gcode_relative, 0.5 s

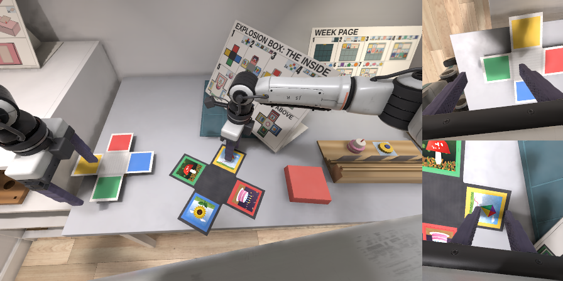R 470 -143 29, -2 2 -100, 80 -60 -3, 50. L 398 278 116, 0 0 -100, 99 -11 0, 108. Base. Head -10 54. Camera 142 -13 564, 58 -10 -81, -17 -98 0

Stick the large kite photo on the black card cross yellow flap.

T1 G91 G1 X-7.2 Y5.5 Z-14.2 A-0.9 B-1.2 C0.0 S47.0
